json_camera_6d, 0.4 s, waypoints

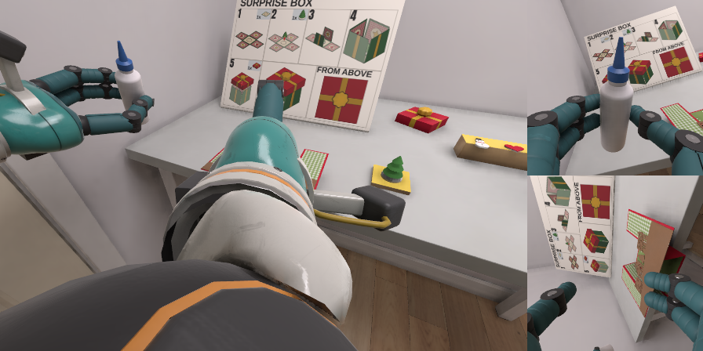R 9 -26 247, 10 -32 94, -3 95 32, 70, tips 0 -50 145, 12 36 138, -12 37 139. L -186 -112 310, 42 -49 77, 84 53 -12, 25, tips 0 22 145, 12 -20 147, -12 -21 146. Base. Head 0 38. Camera 252, 0 -79 -62
{"right": {"position": [0.009, -0.026, 0.247], "rotation": [0.995, 0.062, -0.084, -0.032, 0.946, 0.322], "gripper": 0.070, "thumb": [0.000, -0.050, 0.145], "index": [0.012, 0.036, 0.138], "middle": [-0.012, 0.037, 0.139]}, "left": {"position": [-0.186, -0.112, 0.310], "rotation": [0.349, -0.694, -0.630, 0.839, 0.531, -0.120], "gripper": 0.025, "thumb": [0.000, 0.022, 0.145], "index": [0.012, -0.020, 0.147], "middle": [-0.012, -0.021, 0.146]}, "base": [0.000, 0.000, 0.000], "head": [-0.001, 0.663]}

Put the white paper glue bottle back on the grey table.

{"right": {"position": [0.009, -0.026, 0.247], "rotation": [0.995, 0.062, -0.084, -0.032, 0.946, 0.322], "gripper": 0.047, "thumb": [0.000, -0.033, 0.132], "index": [0.012, 0.030, 0.131], "middle": [-0.012, 0.030, 0.130]}, "left": {"position": [-0.185, -0.112, 0.310], "rotation": [0.349, -0.694, -0.630, 0.839, 0.531, -0.120], "gripper": 0.010, "thumb": [0.000, 0.016, 0.144], "index": [0.012, -0.014, 0.145], "middle": [-0.012, -0.018, 0.145]}, "base": [0.000, 0.001, 0.000], "head": [-0.001, 0.663]}
